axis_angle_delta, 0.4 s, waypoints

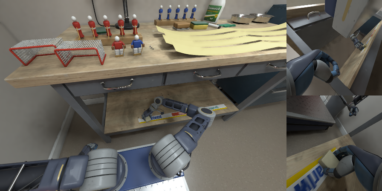R 555 -130 263, -1 1 -100, -25 97 2, 42, tips 14 13 105, 18 68 105, 3 67 105, -10 67 102. L 370 261 345, 57 -51 -65, -48 43 -76, 0, tips 14 -34 90, 16 -42 91, 6 -38 53, -8 -36 47. Head -10 48. Camera 139 -14 1056, 66 -12 -75, -18 -98 0

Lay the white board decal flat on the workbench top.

right position: 1.1 1.3 1.4; rotation: 0.13 -0.18 -0.98 3.1; gripper: 2.7; thumb: 0.2 3.7 -1.3; index: 0.0 -2.2 -0.5; middle: 0.0 -1.2 -0.3; ring: 0.0 -0.5 -0.1
left position: 0.0 0.0 0.0; gripper: 0.0; thumb: 0.4 -1.9 -1.4; index: 0.4 1.7 -1.4; middle: 0.0 0.0 0.0; ring: 0.0 0.1 0.0
